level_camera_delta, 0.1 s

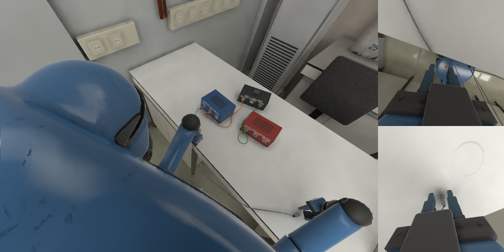R 527 756 14, 0 100 0, 27 0 -96, 31. L 22 712 348, 6 99 10, 75 2 -67, 31. Base. Head 42 58. Camera 794, 0 85 53, 100 0 0

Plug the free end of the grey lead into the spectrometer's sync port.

R501520503500498501500 L500500500 B500500500
